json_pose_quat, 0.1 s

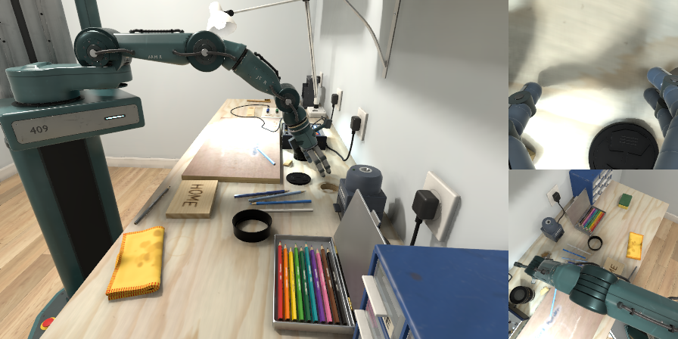R 430 573 26, 24 38 -89, 90 -43 6, 86, tips 0 -51 122, 10 50 124, -10 50 124. Camera 892 -67 381, -69 59 -43, 65 76 0
{"arm": {"position": [0.430, 0.573, 0.026], "rotation": [0.098, -0.818, -0.526, -0.212], "gripper": 0.086, "thumb": [0.000, -0.051, 0.122], "index": [0.010, 0.050, 0.124], "middle": [-0.010, 0.050, 0.124]}}

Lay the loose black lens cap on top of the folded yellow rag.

{"arm": {"position": [0.428, 0.532, 0.030], "rotation": [0.094, -0.827, -0.512, -0.213], "thumb": [0.000, -0.050, 0.123]}}
